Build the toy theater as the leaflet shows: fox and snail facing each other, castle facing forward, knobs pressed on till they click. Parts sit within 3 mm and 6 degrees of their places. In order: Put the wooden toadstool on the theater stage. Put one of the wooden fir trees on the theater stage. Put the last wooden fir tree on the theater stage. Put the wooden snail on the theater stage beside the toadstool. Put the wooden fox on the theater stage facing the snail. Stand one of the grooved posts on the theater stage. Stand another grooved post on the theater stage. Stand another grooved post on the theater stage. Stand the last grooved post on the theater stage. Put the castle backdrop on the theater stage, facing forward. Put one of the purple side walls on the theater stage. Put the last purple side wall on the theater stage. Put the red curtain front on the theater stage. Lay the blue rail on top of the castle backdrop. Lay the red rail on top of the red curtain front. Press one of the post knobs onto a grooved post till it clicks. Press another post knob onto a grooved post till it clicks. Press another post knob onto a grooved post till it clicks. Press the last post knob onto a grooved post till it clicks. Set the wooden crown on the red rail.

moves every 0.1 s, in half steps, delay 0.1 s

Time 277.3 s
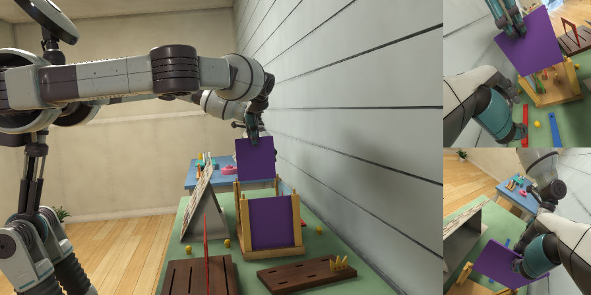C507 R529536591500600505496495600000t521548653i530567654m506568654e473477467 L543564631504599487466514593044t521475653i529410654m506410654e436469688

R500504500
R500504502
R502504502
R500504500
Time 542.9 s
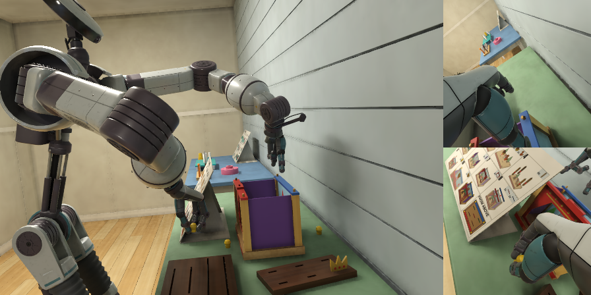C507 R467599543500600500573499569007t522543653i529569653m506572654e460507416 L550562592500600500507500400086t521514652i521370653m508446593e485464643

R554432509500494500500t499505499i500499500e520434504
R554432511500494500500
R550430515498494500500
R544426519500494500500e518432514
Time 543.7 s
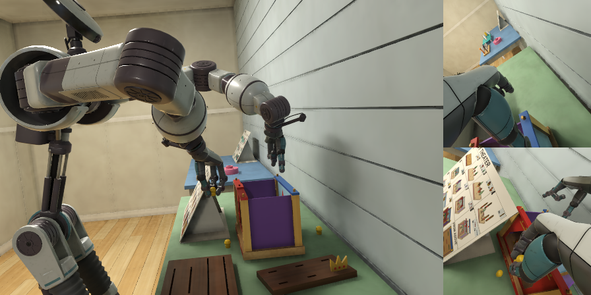C507 R486570549501600500566499575008t521543653i529569654m506572654e468480419 L550562592500600500507500400086t521514652i521370653m508446593e485464643

R533428525500488500500
R539438535502486498500
R543458553504482496500
R546476565504480494500
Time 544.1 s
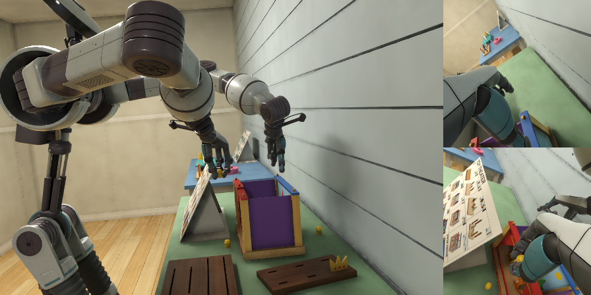C507 R493556555502600501559498581008t521543653i529569654m506572654e470467423 L550562592500600500507500400086t521514652i521370653m508446593e485464643

R542490569506478494500e537484557
R538496565506480494500
R533498559506482494500
R529500555506484494500
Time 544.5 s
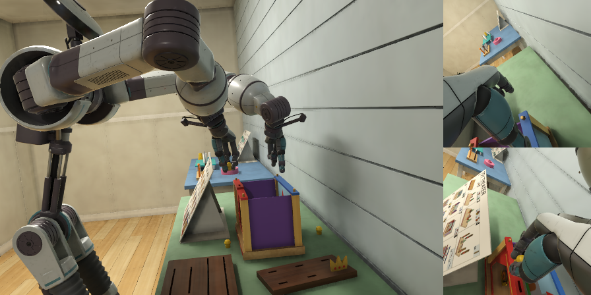C507 R502554569505600504547494588008t521543653i529569654m506572654e477463433 L550562592500600500507500400086t521514652i521370653m508446593e485464643

R523504551506488494500
R517508546504490496500e521504540
R513512540
R509514534
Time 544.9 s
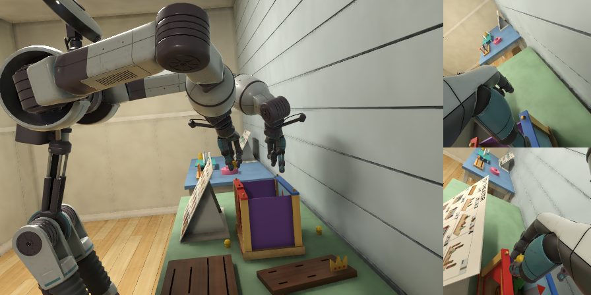C507 R506555579508599507538490592008t521543653i529569654m506572654e483464442 L550562591500600500507500400086t521514652i521370653m508446593e485464643

R507516528
R506512520
R506504510
hold
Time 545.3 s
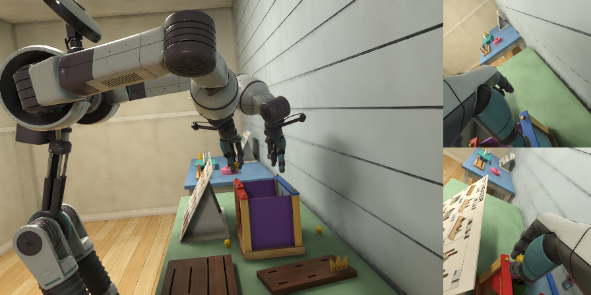C507 R508558584508599508538490592008t521543653i529569654m506572654e486466448 L550562592500600500507500400086t521514652i521370653m508446593e484464643

R498500500
hold
hold
hold
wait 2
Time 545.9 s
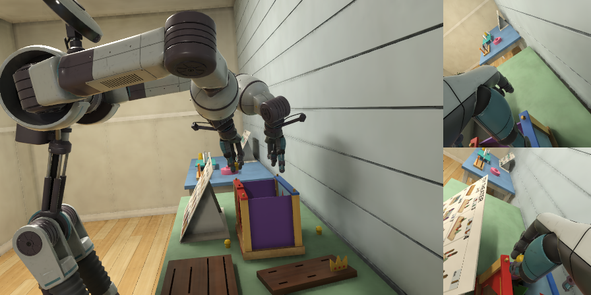C507 R508558584508599508538490592008t521543653i529569654m506572654e486466448 L550562592500600500507500400086t521514652i521370653m508446593e484464643

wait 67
R500502502
R500504506500500502500
R500504510498498504500
R500504512496498504500
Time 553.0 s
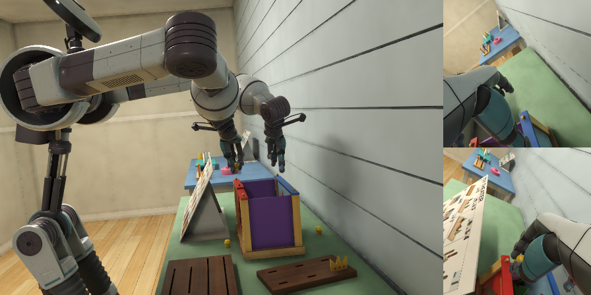C507 R508558585507599508538490592008t521543653i529569654m506572654e486466449 L550562591500600500507500400086t521514652i521370653m508446593e484464643

R502504512496500504500
R502506512498500504500
R500506512498500504500e509490522
R500506512498500504500
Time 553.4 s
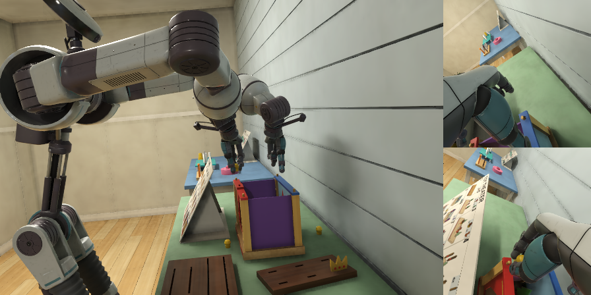C507 R508559587504600506538493592008t521543653i529569654m506572654e487465453 L550562592500600500507500400086t521514652i521370653m508446593e484464643

R500506510498500504500
R500508508498500504500
R500508508
R500510506498500502500
